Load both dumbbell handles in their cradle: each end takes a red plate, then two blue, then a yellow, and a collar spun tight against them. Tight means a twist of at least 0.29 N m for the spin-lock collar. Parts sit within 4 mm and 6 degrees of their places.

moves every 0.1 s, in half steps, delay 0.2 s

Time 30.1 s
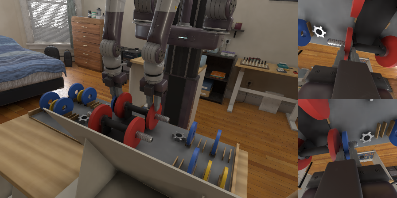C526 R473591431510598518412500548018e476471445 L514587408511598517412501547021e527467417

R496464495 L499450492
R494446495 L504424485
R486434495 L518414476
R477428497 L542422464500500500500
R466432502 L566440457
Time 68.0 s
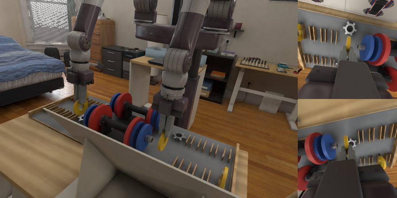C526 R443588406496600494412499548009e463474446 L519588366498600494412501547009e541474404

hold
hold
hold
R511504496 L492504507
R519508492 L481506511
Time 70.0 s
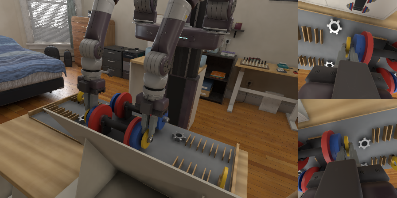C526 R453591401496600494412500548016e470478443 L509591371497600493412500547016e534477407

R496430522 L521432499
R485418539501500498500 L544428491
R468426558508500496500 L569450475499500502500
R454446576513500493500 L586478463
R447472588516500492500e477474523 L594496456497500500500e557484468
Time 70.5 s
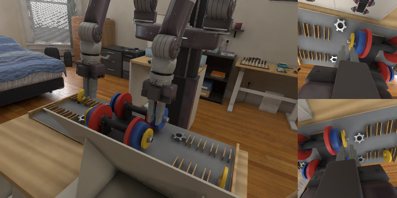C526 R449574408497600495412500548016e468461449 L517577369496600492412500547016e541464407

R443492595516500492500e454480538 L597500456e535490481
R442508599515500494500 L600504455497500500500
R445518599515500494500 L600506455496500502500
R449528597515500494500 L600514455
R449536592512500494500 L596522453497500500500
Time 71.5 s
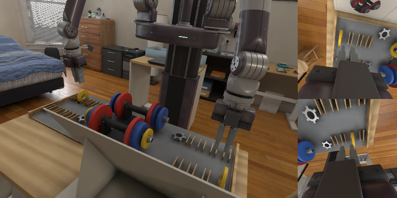C526 R424582452509598515412501548016e444465466 L563583345493599489412500548016e572472394

L511504496
hold
hold
R504520505500500500516 L498520499498500499516
R506540509 L497540498
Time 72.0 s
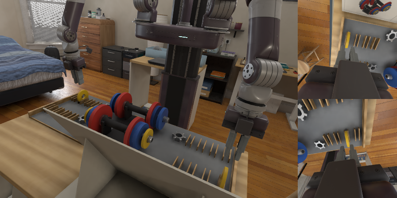C526 R423585456509598517412500548016e442467467 L566585343493599488412500548016e574474393

R504552511 L498550496
R503552510 L498550496
R504546508 L498548496
R506538509 L497540498
R504524505 L500524500
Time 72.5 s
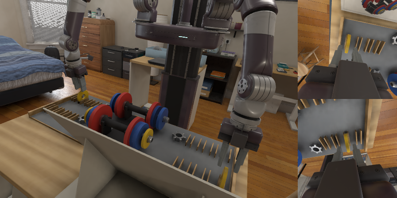C526 R424596458509598517412500548032e440477466 L566596342494599488412500548032e573485392

R502510504500500500500
hold
hold
R500500500500500500468 L499500502499498502468
hold
L500502503500500500500
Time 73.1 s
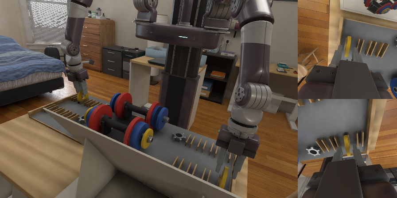C526 R424599458509598517412500548032e440480466 L566599341494599488412500547032e573488392

hold
R500500503 L500498503
R500486503 L502480501
R502468501 L502452501
R502444501 L503420502
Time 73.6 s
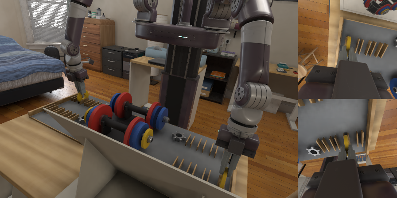C526 R424599458509598517412500548009e440479466 L565599342494599488412500547009e573487392

R504426501 L500402510
R511418496 L485408529504500498500
R523420490 L469428554509500494500
R540432480 L454462576513500493500
R555448471 L447486588515500494500
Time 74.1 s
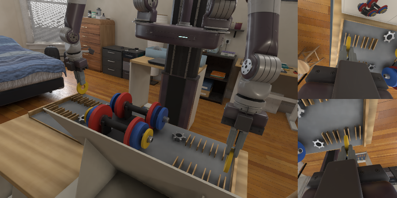C526 R426582457509598517412500548009e444462468 L564578345495599489412501547009e571465395

R568472464 L447500595518500493500
R576492460501500498500 L447500595516500492500
R578512461 L447506598516500492500
R576526463 L446512597516500492500
R572540465 L445526594515500494500
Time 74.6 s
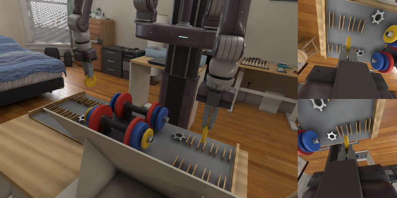C526 R441573448509598518412499548009e456455461 L550575368502600501412501547009e558458402

R568548467501500498500 L449540589514500495500
R559554469 L453554588514500495500
R552554472 L456556580512500494500
R540546480 L466546564511500496500
R529534489 L475532546507500498500
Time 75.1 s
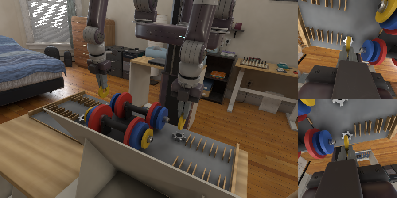C526 R458584439509598519412499548009e465465451 L537584391508599514412501547009e544465407

R515518494498500499500 L485518526
hold
hold
hold
R511500496 L492502507
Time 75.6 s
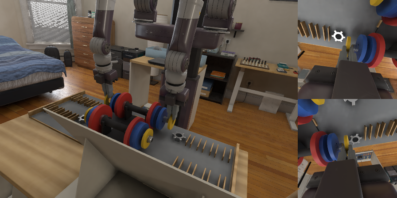C526 R463590437510598518412500548009e467469449 L533590399510598517412501547009e540469408

R520498493 L483506512
R524498491 L477504513
R523500490 L477502513
R527498485 L480500513502500501500
R529496485 L484500511
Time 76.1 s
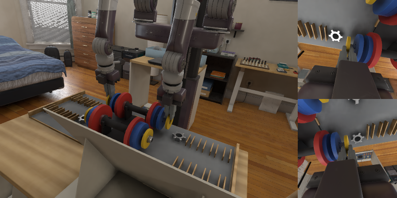C526 R466590435508598519412498547009e471470447 L529591401510598517412501547009e536470410

R517496491 L491500508
hold
L500500503
hold
R502500501500500500500
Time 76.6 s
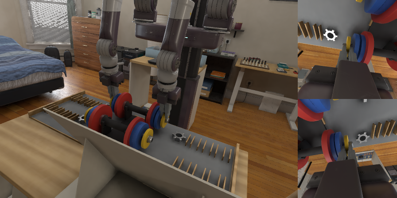C526 R470590433510598519412499547009e473470446 L526591403510598518412500547009e535470411

hold
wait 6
R502500501500500500514 L500500503500500500514
R502502501500500500507 L500502503500500500507
hold
hold
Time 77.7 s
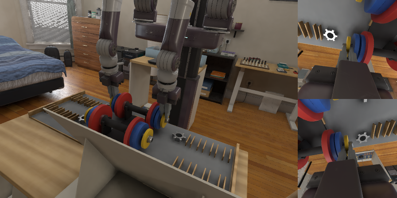C526 R470590433510598519412499547019e473470446 L526591403510598518412500547022e535470411

hold
R501484498497500500500 L500486497499500502500
R499458494494500501500 L498462493496500502500
R493428492490498503500 L500432487491502506500
R485404496484494505500 L506408482487506510500
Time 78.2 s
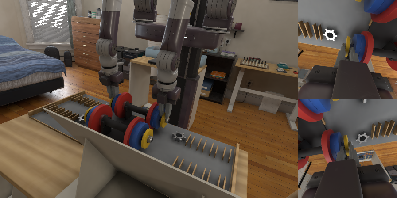C526 R469588433509598518412500547016e473466447 L525589402509598517412500547016e535467412

R476394509478486509500 L519398479482512514500
R466396524473478512500 L533396480475518516500
R460398535468470518500 L542398482468524516500
R459396537465464523500 L545398481462528516500
R464406530465458526500 L542406482458534516500
